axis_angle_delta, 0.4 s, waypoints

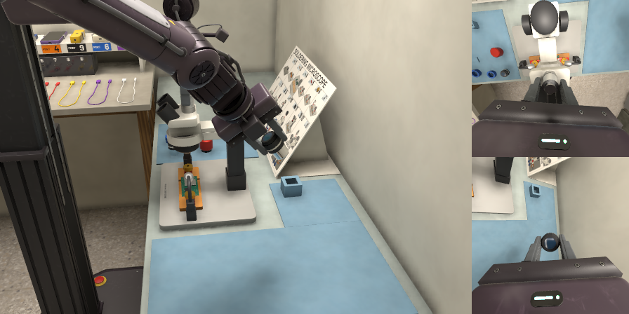R 424 -252 278, 56 35 -75, 80 0 60, 35. L 271 4 277, 0 -2 -100, -16 -99 2, 39. Base. Camera 269 -968 655, 10 86 -49, 99 -12 -1

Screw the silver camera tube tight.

right position: 0.0 0.0 0.0; gripper: 1.8
left position: 0.0 0.0 0.0; gripper: 2.7
base: 0.0 0.0 0.0
